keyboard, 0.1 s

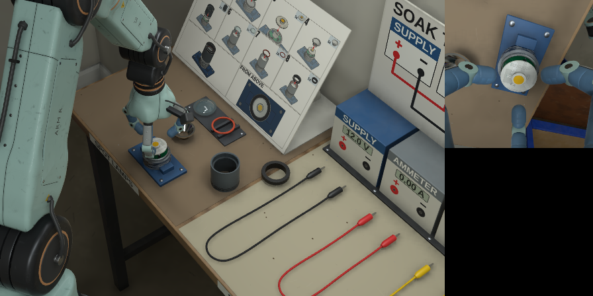R -134 1099 1037, 0 100 0, -92 1 -40, 53, tips 0 -35 136, 30 17 136, -30 17 136. Base. Camera 1169, 0 73 68, 100 0 0

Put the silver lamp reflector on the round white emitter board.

> r5 s1
